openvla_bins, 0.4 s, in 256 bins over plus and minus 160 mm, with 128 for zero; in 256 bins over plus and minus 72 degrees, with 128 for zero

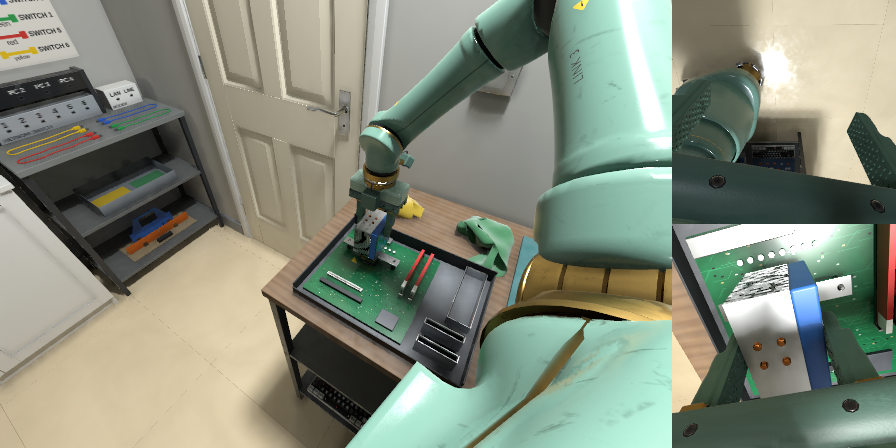R 86 3 641, 0 73 68, 84 37 -40, 56. L -488 475 2, -1 73 68, -69 -50 53, 110. Base. Head -43 43. Camera 567, 0 -73 -68

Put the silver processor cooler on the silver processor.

128 132 132 128 128 128 106 128 128 128 128 128 128 255 128 128 128 128 128
